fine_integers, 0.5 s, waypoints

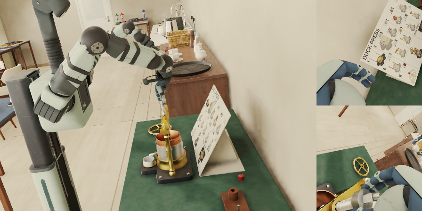R 454 1 326, 1 1 -100, -25 97 0, 25, tips 12 19 104, 20 57 105, 5 56 106, -9 36 47. L 453 371 379, 0 0 -100, -91 42 0, 44, tips 13 -11 105, 20 -67 105, 6 -68 105, -8 -34 56. Base. Camera 517 -1233 759, -6 94 -34, 99 1 -15
45392,111,32574,-4013,31012,50,2483,1184,1924,10416,1973,5686,10487,476,5648,10550,-873,3600,4695,45315,37100,37948,16865,-26502,64,4375,1298,-1136,10469,1983,-6732,10539,561,-6811,10533,-826,-3387,5555,0,0,0

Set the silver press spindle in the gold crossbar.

45323,128,32482,5733,30742,108,977,1281,3885,9834,1859,4819,10237,464,4634,10162,-871,3603,4687,45338,37086,37935,16864,-26500,55,4372,1358,-1158,10486,1979,-6728,10541,606,-6822,10517,-828,-3386,5565,24,-15,-5
